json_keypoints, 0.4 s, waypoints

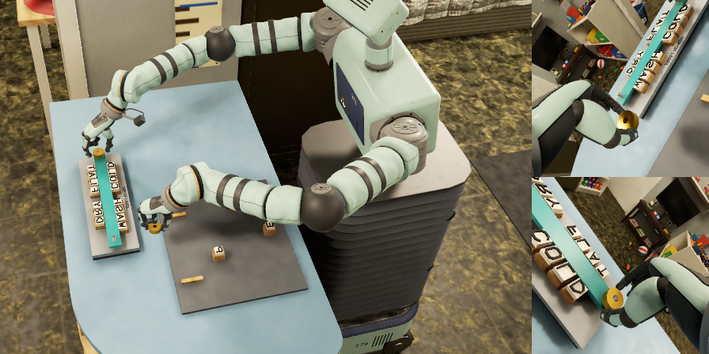R 743 -153 56, 1 0 -100, 98 22 1, 22, tips 13 15 104, 13 63 105, 6 36 63. L 647 164 97, -1 -1 -100, -95 33 1, 14, tips 13 -21 104, 12 -58 105, 5 -38 53. Base. Camera 764 1157 1308, -25 -65 -72, -96 28 8
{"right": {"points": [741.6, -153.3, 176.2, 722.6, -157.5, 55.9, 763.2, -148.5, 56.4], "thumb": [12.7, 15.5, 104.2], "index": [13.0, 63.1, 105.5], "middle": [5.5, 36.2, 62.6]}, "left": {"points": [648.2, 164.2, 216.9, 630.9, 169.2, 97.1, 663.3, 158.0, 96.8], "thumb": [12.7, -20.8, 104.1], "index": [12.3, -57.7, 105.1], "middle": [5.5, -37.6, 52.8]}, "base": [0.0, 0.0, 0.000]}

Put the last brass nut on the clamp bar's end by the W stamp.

{"right": {"points": [741.9, -153.5, 176.0, 722.6, -157.6, 55.8, 763.7, -148.6, 56.2], "thumb": [12.5, 15.3, 104.2], "middle": [5.5, 36.7, 62.0]}, "left": {"points": [716.7, 142.5, 215.6, 707.4, 143.9, 95.5, 727.3, 141.6, 95.7], "thumb": [13.8, -35.9, 100.0], "index": [14.8, -42.9, 101.3], "middle": [5.5, -37.6, 52.7]}, "base": [-0.1, 0.0, 0.000]}
